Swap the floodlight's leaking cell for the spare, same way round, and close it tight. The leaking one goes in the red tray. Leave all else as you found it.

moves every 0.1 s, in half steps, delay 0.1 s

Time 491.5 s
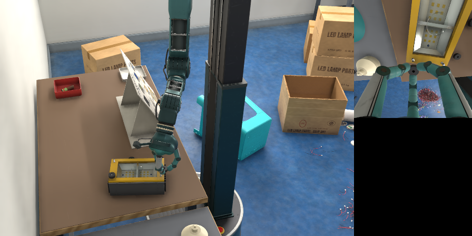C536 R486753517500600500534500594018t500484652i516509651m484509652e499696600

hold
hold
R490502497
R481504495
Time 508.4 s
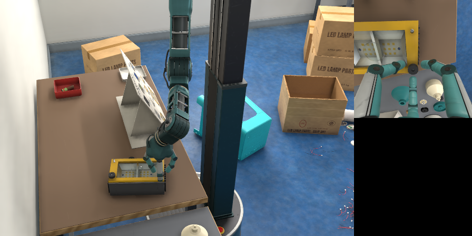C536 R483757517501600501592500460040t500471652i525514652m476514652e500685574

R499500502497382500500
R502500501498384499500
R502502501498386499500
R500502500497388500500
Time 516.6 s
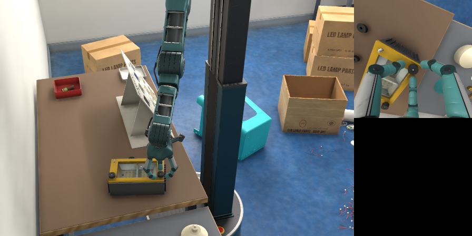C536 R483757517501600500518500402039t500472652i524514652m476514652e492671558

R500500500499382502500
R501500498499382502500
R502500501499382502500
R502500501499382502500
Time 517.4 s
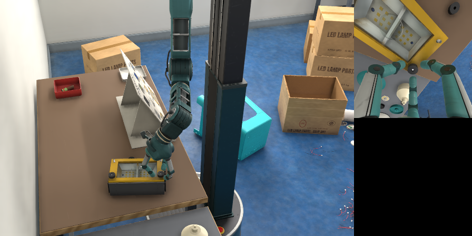C536 R483757517500600501595499531039t500472652i524514652m476514652e500691585

R500500500498388499500
R500502497497400500500
R498504499497418500500
R498504499497446500500
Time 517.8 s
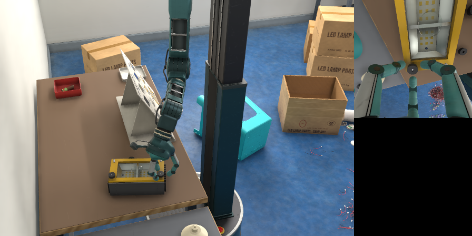C536 R483758517500600501548499588039t500472652i524514652m476514652e498695597

R498502499498476499500
hold
hold
hold
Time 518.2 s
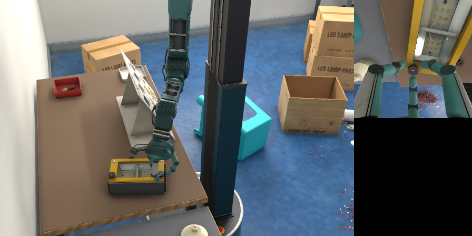C536 R483758517500600500532500595039t500472652i524514652m476514652e498695599

hold
hold
R500502503
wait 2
Rt500501500
Rt500505500i497498500m504498500
hold
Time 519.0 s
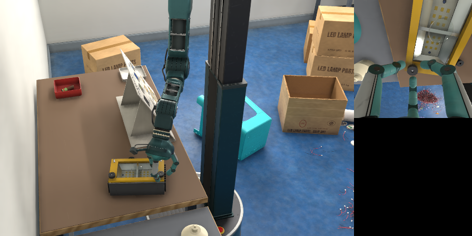C536 R483758517500600500532500595039t500472652i524514652m476514652e498695599

Rt500505500i497498500
Rt500505500i497498500m504498500
Rt500505500i497498500m504498500
Rt500502500i497498500m504498500
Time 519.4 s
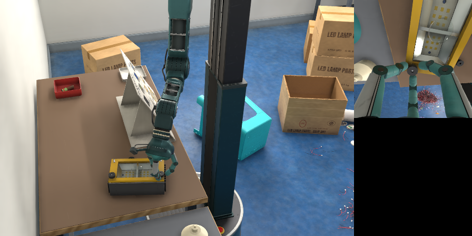C536 R483758517500600500532500595028t500479653i520512652m480511652e498695599

Rt500499499i497498500m504498500
Ri497498500m504498500
Rt500499500i497498501m499500500
Ri496498501
R500500500500514500500t500504499i495497498m507496497
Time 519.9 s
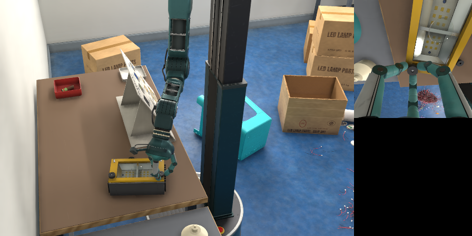C536 R483758517500600500532500595024t500478652i517510652m483510653e498695599

R500500500500534500500t500510496i488493493m515491493
R501500498500562500500t500515493i483490489m520489489
R501498498500588500500t500510496i489493493m514492493
R501498498500606500500t500511495i489493493m515492492
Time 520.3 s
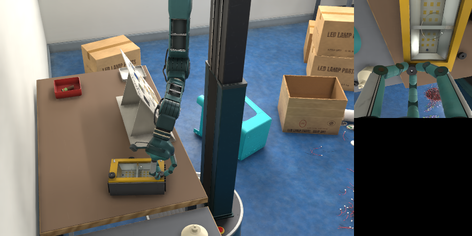C536 R483758517500600501553499585019t500480652i514508652m485509652e498695598

R500498497500614500500t500512494i487492492m517490491
R500498497500616500500t500514493i485491490m519489489
R498498499502618501500t500514493m520489488
R498498499502618501500
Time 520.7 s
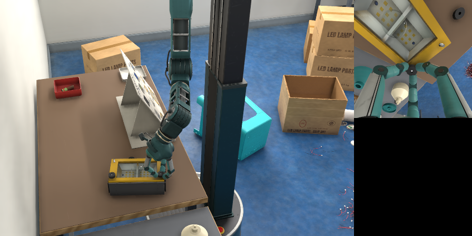C536 R483758517501600500598499521019t500480651i513508651m485509652e500691587

R498498499502618501500
R497498500500618500500
R496498502501618498500
R496498502501620498500
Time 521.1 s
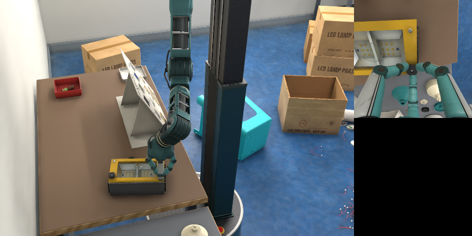C536 R483758517499600499581500441019t500480651i514508651m485509652e499682571

R497498503503620497500
R497498503501620498500
R499498504500620497500
R499498504500620497500
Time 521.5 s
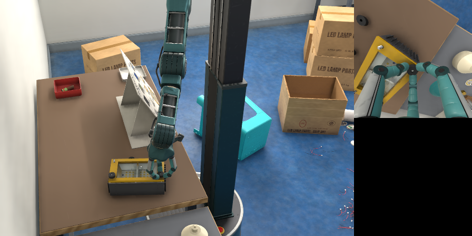C536 R483758516499600500509500400019t500481651i514508651m485509652e493671558

R499498504500620497500
R499498504500620497500
R499498504498620496500
R500498503497620497500i482489489
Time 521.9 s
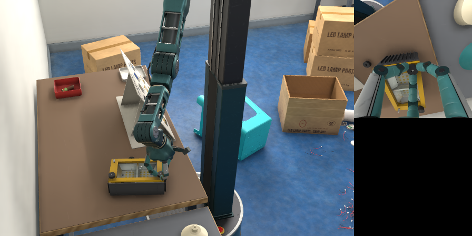C536 R482758517498600501431499428018t500481651i515509651m485508652e486674563

R502498504497622497500
R503498503497622497500
R504498498496622499500i482489490m517492490
R504500498497620500500i481488489m517492490
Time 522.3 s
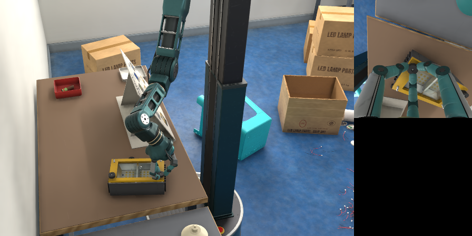C536 R482758517499600501400499504018t500480651i516509652m487507651e486686578

R504498495496622499500i481488489m515493491
R501500496496620499500i480487488m516493491
R501500496497618500500i482488489m516493491
R501500496497608500500i482488489m516493491
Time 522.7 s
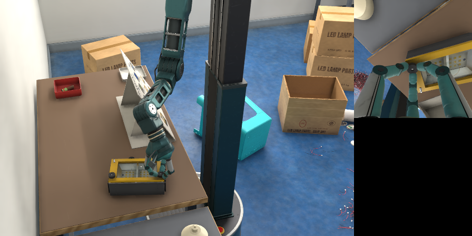C536 R483758518500600502438499578018t500480651i516509652m488507651e492693593

R501500498497590500500i483488489m518492490
R498500496496566502500i483488489m517493490
R498502496499534502500t501515493i483487489m517493490
Ri483488489m518492489
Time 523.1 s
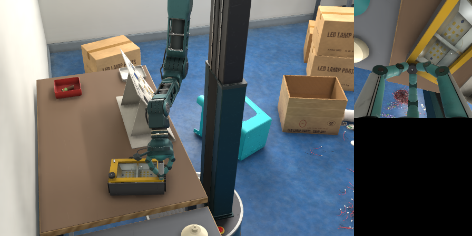C536 R483758517500600500497500600018t500480651i515509652m487508651e496695599

R500500497500502500500t501513494i483487489m519492489
Rt501513494i483487489m519492489
Rt500507497i490493495m511495495
R498500499500498500500t500501500i499499500m501499500
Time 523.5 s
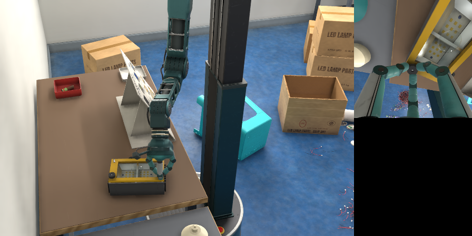C536 R483758517500600500501500600018t500481651i515509652m486508651e496695599

R498500499500488500500t500499500i501500500m499500500
R500502500500472500500t500498500i501501500m499500500
R500500500501448498500i501501499m499501499
R500498500501420498500t500497499i502501499m499501499
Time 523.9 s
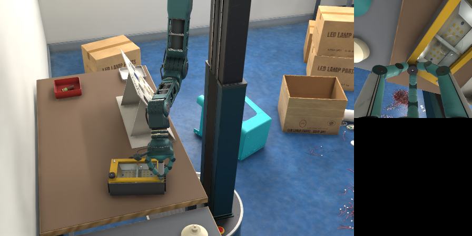C536 R483758517499600500487500599023t500479651i517510652m484509652e496695599

R500496500501398498500t500494500i507504500m492504500
R500496500500386500500t500493501
R500498500498388499500t500496501
R500504500500404497500t500499501
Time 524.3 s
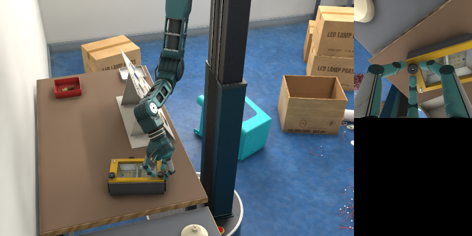C536 R483758517499600500424499565037t500472652i523513652m477513652e491693592

R501506498501428498500
R500502500501462498500
R500500500
hold
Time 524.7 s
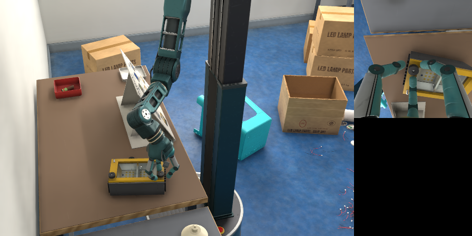C536 R483758517500600500404500527039t500472652i524514652m476514652e488689583

hold
hold
hold
R497500497t500504500i497498500m502499500
R497500495t500505500m503498500
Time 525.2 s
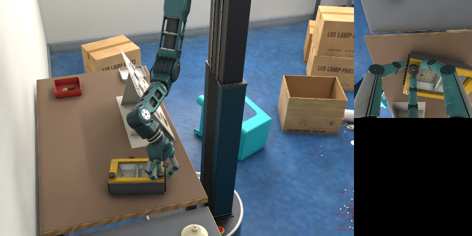C536 R483758517500600500404500527039t500472652i524514652m476514652e487688583

Rt500505500i496498500
R500500500500502500500t500505500i496498500m503498500
R500500500500518500500t500505500i496498500m503498500
R500500500499542502500t500505500i496498500m503498500
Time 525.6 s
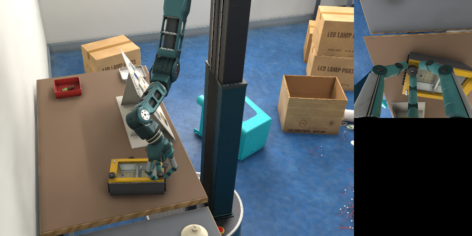C536 R482758516500600500404500528029t500478652i520511652m479512652e487688582

R499498502500576503500t500505500i496498500m503498500
R500498503502602501500t500500499i496498500m501499500
R500498500499614502500t500500499i496498500m499501500
R500500500497612500500t500507497i496498498m504498498
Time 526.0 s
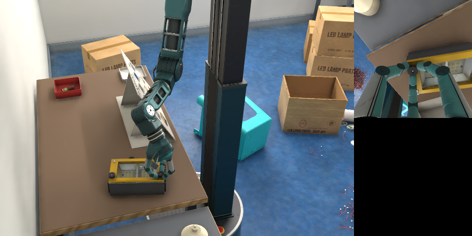C536 R482758516500600501429499570023t500480653i516509653m482511652e491692590

R500500500497598500500t500512495i489494493m512493494
R500502500497580500500t500517493i482490489m520489490
R503502500499548502500t500516492i481489488m521488488
Rt500515493
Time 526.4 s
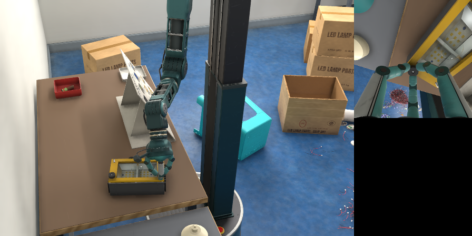C536 R482758516500600500491500600019t500484652i515508652m482510652e495695598

R502500501500504500500i480489488
Ri481489488m520489489
Rt500512495i484491491m516491492
Rt500505498i494497497m506497497
